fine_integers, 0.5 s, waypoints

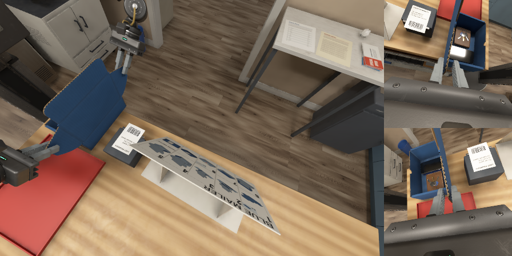R 636 -184 200, -6 71 -70, 100 0 -8, 16. L 634 165 200, -6 -71 -70, -100 0 8, 20. Base. Camera 1047 -154 677, -13 41 -90, 90 42 7
63570,-18400,19960,-17629,-17073,-6515,1595,63357,16464,19981,17645,-17017,6520,1952,0,0,0

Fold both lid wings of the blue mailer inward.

63549,-18440,19891,-17652,-17069,-6467,1005,63335,16484,19933,17652,-17009,6493,1362,0,1,-3
